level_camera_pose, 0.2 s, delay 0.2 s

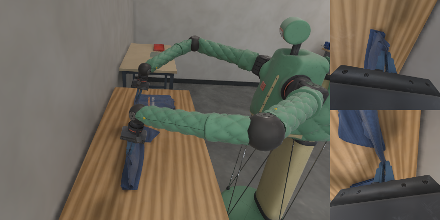R -148 684 1444, -21 98 -1, -98 -21 -4, 5. L -126 684 843, -21 98 -1, -98 -21 -4, 5. Base. Camera 910, 3 47 88, 100 -6 0
R463671611479598499402479496005 L469671461479598499402479496005 B500500500

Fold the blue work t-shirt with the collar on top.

R468679611478597500403478496006 L473679461477597499403477496007
